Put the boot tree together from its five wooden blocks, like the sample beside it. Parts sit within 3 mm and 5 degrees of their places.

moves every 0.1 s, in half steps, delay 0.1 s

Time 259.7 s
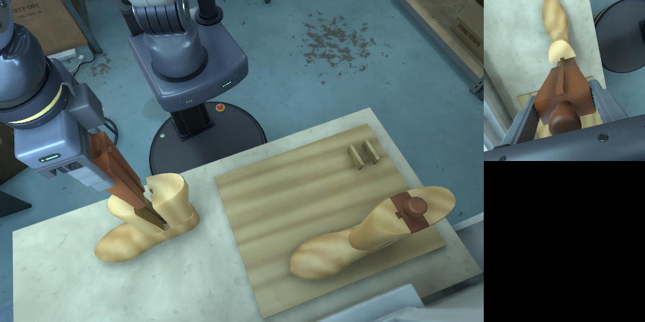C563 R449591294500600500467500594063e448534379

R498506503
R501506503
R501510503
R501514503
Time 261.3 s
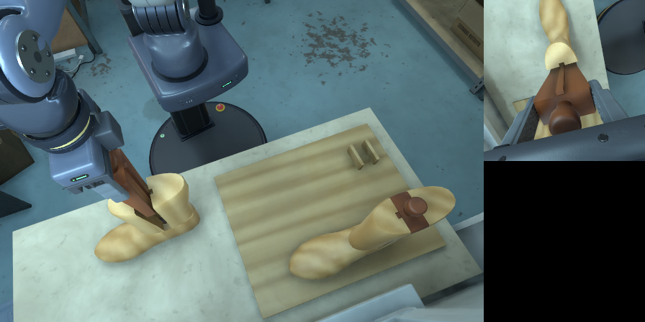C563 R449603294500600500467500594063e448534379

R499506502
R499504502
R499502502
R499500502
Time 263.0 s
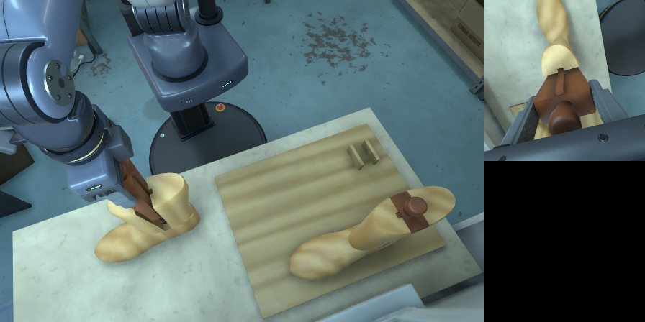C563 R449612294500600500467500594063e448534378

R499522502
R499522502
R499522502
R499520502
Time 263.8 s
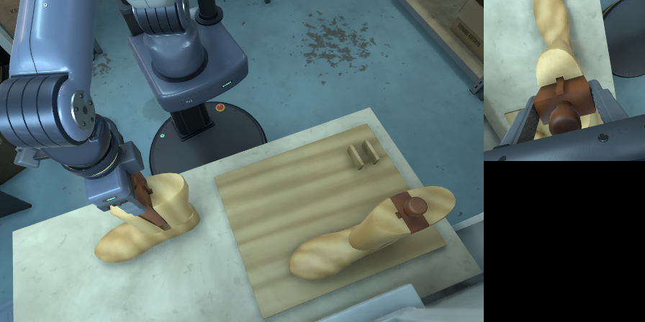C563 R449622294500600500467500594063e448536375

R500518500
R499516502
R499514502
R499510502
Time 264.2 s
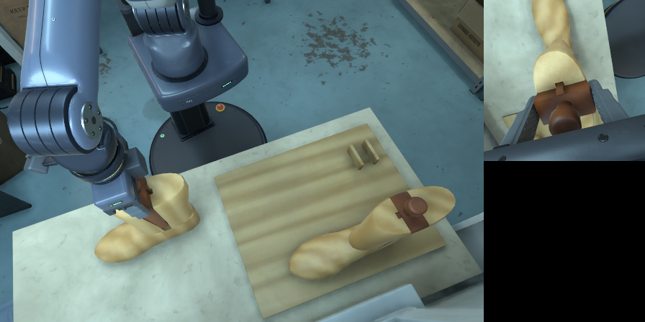C563 R449626294500600500467500594063e448536374

R501506503
R501504503
hold
hold
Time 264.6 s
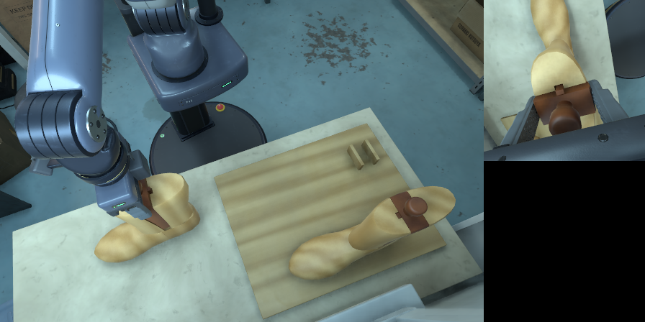C563 R449628294500600500467500594063e448536373

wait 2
R499500502
R500502500
R500504500
R500506500
R499506502
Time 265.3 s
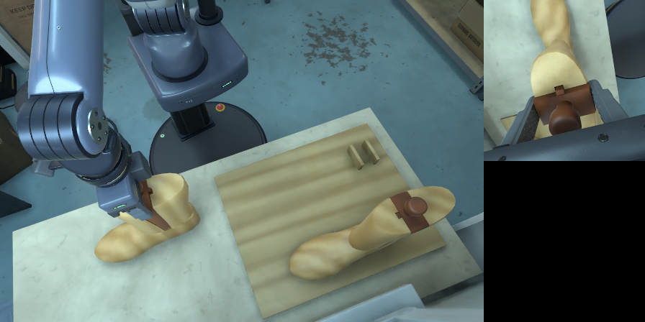C563 R449628294500600500467500594063e449537373

R499506502
R499506502
R499508502
R499506502
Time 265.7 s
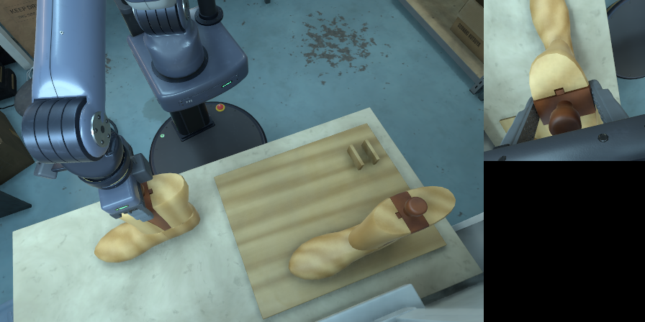C563 R449630294500600500467500594063e448537372

hold
R499504502
hold
hold
R499506502
R499508502
R499510502
R499512502
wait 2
R499508502
R499506502
R499502502
R499500502
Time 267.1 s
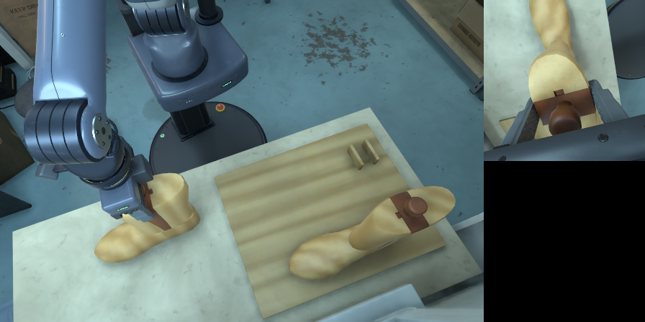C563 R449631294500600500467500594063e448537372

hold
hold
R499500502500498500519
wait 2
R500500500
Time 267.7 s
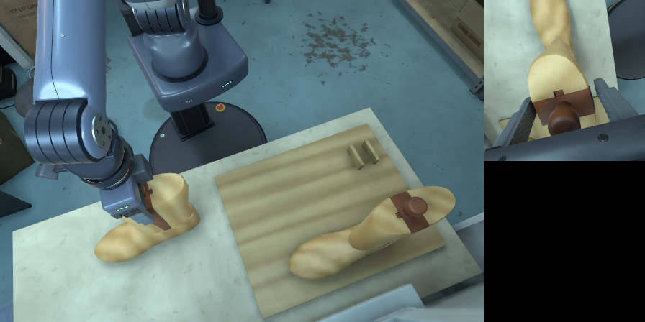C563 R449631294500600500466500594080e448537372

hold
hold
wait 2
R499494502500500500518
R499488502
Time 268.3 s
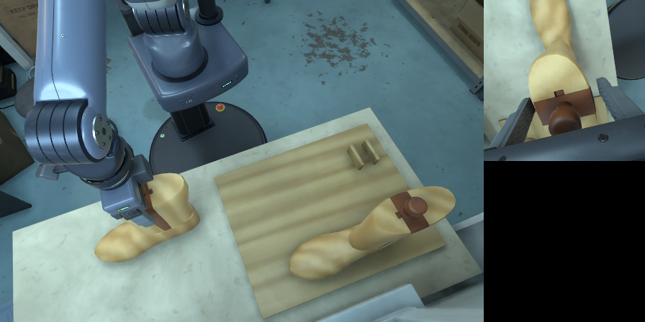C563 R449631294500600500466500594082e448537372

R499478502
R499468502
R500456500
R500444500
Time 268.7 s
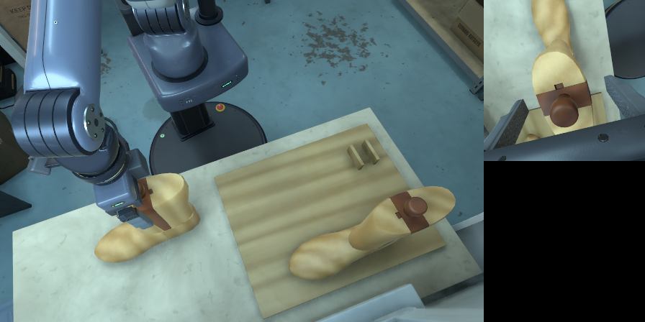C563 R449625294500600500466500594100e448536373

R500438500
R499436502
R499440511
R496448523
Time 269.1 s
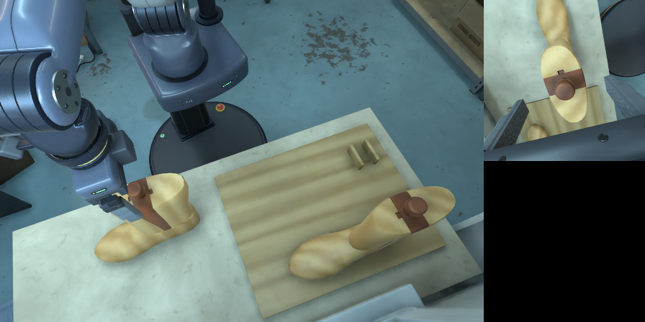C563 R449612295500600500466500594100e448535377

R493462542
R489472556
R487478564
R487482564
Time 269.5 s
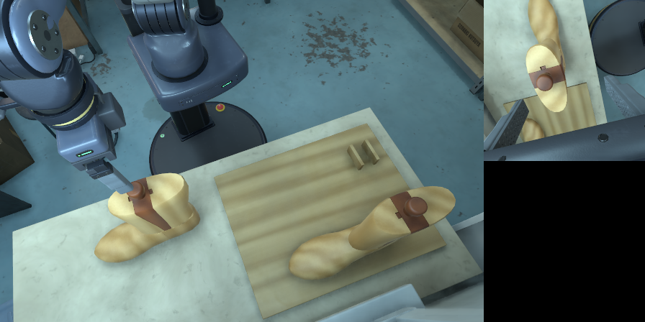C563 R448604304500600500466500594100e448532386

R488484562
R491484557
R492486546
R492488535
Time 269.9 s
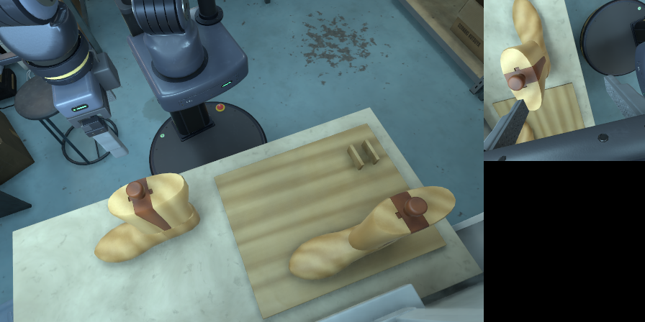C563 R445601317500600499466501594100e448529400

R494492522
R497496514
hold
hold
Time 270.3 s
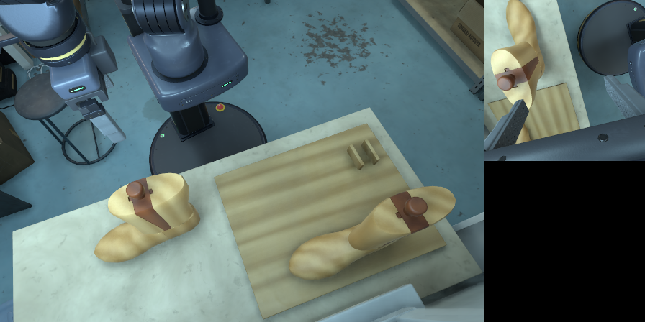C563 R444600321500600500466500594100e448529405

R500500500
hold
hold
hold
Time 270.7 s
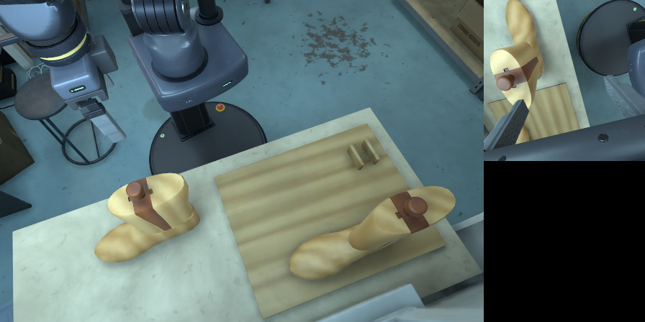C563 R444600321500600500466500594100e448529405

hold
hold
hold
hold
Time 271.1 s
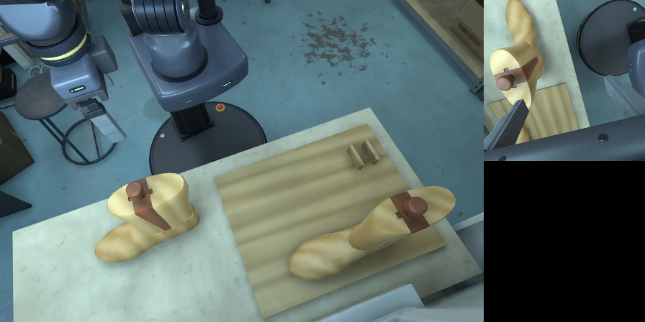C563 R444600321500600500466500594100e448529405

done
